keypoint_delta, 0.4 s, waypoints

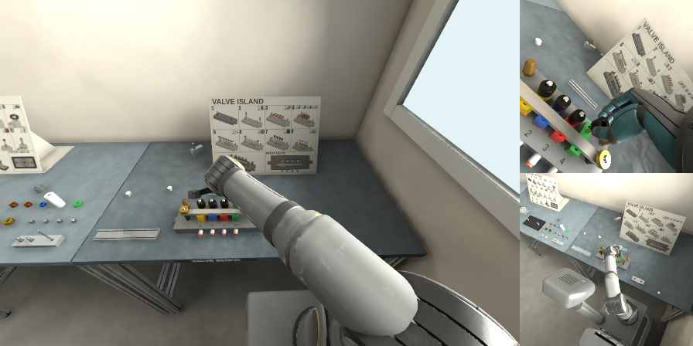R -80 439 360, 0 100 1, -2 -1 100, 16, tips 14 23 104, 18 51 106, 3 52 105. Base. Camera 550, 0 69 72, 100 0 0

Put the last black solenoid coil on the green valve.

R500520500500500514500500486t499511497i499493498m501496499 B500499500
